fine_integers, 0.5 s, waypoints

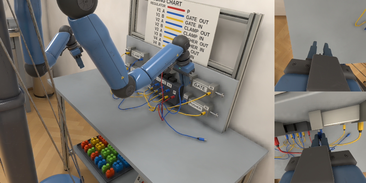R 629 -236 211, 38 0 -93, 0 -100 0, 11. L 385 380 128, 34 -7 -94, -19 -98 0, 25. Base. Camera -245 -858 702, 59 65 -48, 77 -64 8
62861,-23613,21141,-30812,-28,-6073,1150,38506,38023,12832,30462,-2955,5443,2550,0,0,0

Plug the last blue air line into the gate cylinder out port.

64358,-23571,21228,-30768,-5,-6251,48,38555,38037,12801,30464,-2955,5432,2550,-19,-2,-4
